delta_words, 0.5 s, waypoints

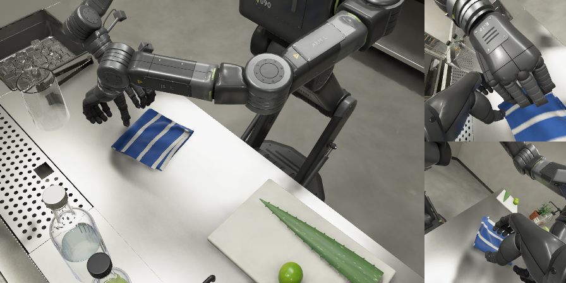R -186 780 787, 17 98 -12, 80 -21 -57, 52, tips 14 13 124, 21 80 126, 4 80 126, -13 81 122, -28 83 109. L -238 781 708, 15 98 -11, 82 -19 -55, 51, tips 15 -14 125, 21 -80 126, 4 -80 125, -13 -80 122, -28 -82 109. Camera 862, 0 78 63, 100 0 0

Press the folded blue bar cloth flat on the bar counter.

R right 34 up 5 near 18 tipaway 5 cw 20 tipleft 5 open 1t500499500i500500500m500500500r500500500l500500500 L right 52 up 4 near 40 tipnear 1 tipleft 3 open 1t500501500i500500500m500500500l500500500
